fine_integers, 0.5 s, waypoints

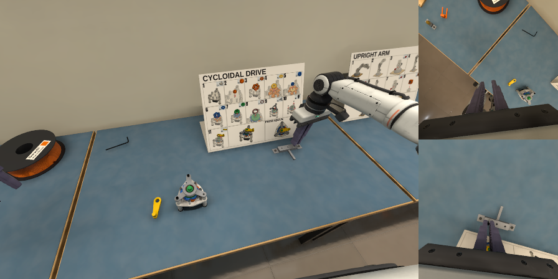R 561 -429 40, 0 0 -100, -22 97 0, 7. L 330 311 305, 0 0 -100, 82 -58 0, 21. Base. Head -9 48. Camera 148 -12 574, 66 -10 -74, -15 -99 0
56061,-42863,4043,-3518,31208,-44,695,32989,31063,30462,-27890,-14443,75,2089,0,0,0,-1486,8388

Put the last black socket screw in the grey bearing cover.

53852,-38058,9628,-11310,29318,-37,478,32978,31063,30489,-27891,-14443,72,2089,-3,0,0,-1512,8380
